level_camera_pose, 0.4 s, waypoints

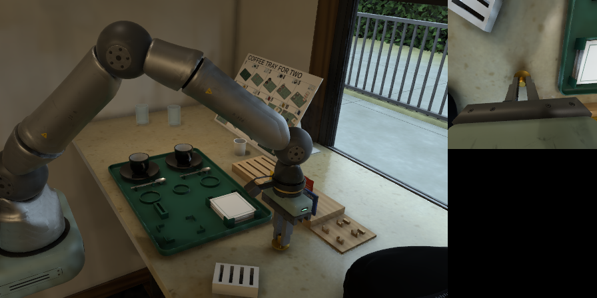R 147 537 681, 0 100 0, -51 0 86, 15. Base. Camera 566, 1 43 90, 100 -3 0
R537634420500600500449500586015 B500500500

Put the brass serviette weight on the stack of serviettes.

R528623430500600500449500586010
